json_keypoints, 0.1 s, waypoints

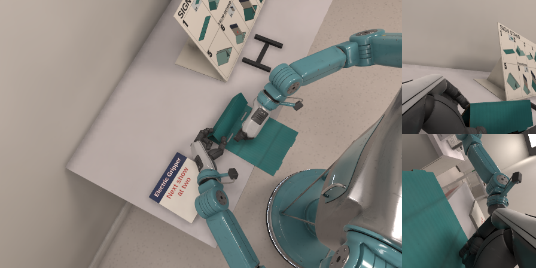R 426 24 16, 35 24 -90, -7 97 23, 0, tips 21 44 80, 17 48 124, 6 44 74. L 484 69 41, 0 -86 -51, -99 7 -12, 17, tips 18 -25 124, 16 -69 125, 6 -44 67. Base. Camera 293 322 973, 24 -24 -94, -84 -53 -8
{"right": {"points": [383.9, -5.1, 124.5, 427.0, 13.9, 13.7, 425.5, 33.3, 18.3], "thumb": [21.1, 44.3, 80.1], "index": [17.2, 47.8, 124.5], "middle": [5.8, 43.6, 74.3]}, "left": {"points": [484.1, 172.4, 102.2, 465.6, 70.7, 38.6, 502.0, 67.9, 43.0], "thumb": [18.3, -24.7, 124.0], "index": [15.5, -68.5, 125.0], "middle": [6.4, -44.3, 67.2]}, "base": [0.0, 0.0, 0.000]}

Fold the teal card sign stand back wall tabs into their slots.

{"right": {"points": [384.3, -3.7, 111.5, 425.5, 13.3, -0.4, 424.0, 32.8, 3.9], "thumb": [21.4, 44.6, 80.7], "index": [16.3, 51.8, 125.8], "middle": [5.7, 43.7, 75.0]}, "left": {"points": [484.5, 172.4, 99.6, 474.4, 70.3, 36.4, 495.9, 68.7, 39.4], "thumb": [17.3, -30.2, 123.0], "index": [15.5, -63.0, 124.0], "middle": [6.4, -44.3, 65.7]}, "base": [0.0, -0.1, 0.000]}
